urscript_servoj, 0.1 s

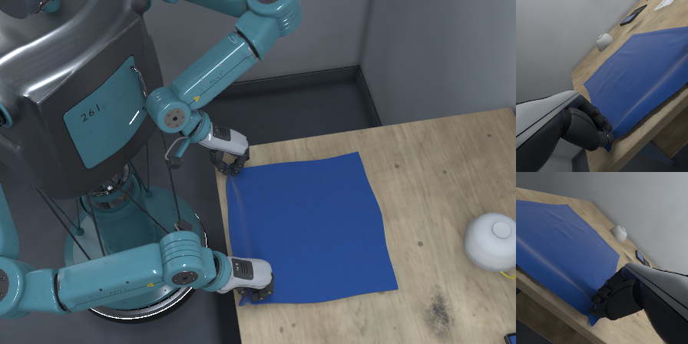R joints 77 35 -71 88 68 -59 8, 590 -121 30, 0 0 -100, 74 67 0, 0, tips 15 35 126, 22 51 126, 4 50 126. L joints 105 11 -109 121 70 -104 152, 397 74 32, 0 0 -100, -74 -67 0, 0, tips 15 -35 125, 22 -50 125, 4 -49 126. Torso joints 290. Camera 856 -437 1041, -34 44 -83, 81 58 -2
servoj([1.3492, 0.6181, -1.2345, 1.5356, 1.1872, -1.0349, 0.1385]) # right
rq_move(255) # right
set_thumb([0.015, 0.035, 0.126]) # right
set_index([0.022, 0.051, 0.126]) # right
set_middle([0.004, 0.050, 0.126]) # right
servoj([1.8395, 0.1954, -1.9012, 2.1175, 1.2237, -1.8219, 2.6609]) # left
rq_move(255) # left
set_thumb([0.015, -0.035, 0.125]) # left
set_index([0.022, -0.050, 0.125]) # left
set_middle([0.004, -0.049, 0.126]) # left
set_torso([0.290])

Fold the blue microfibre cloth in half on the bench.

servoj([1.4284, 0.6254, -1.2028, 1.5628, 1.2403, -1.1221, 0.1526]) # right
set_thumb([0.017, 0.061, 0.117]) # right
set_index([0.020, 0.038, 0.120]) # right
set_middle([0.005, 0.045, 0.122]) # right
servoj([1.9577, 0.2088, -1.8363, 2.1399, 1.3516, -1.8336, 2.6310]) # left
set_thumb([0.019, -0.072, 0.108]) # left
set_index([0.019, -0.029, 0.114]) # left
set_middle([0.005, -0.040, 0.119]) # left
set_torso([0.287])
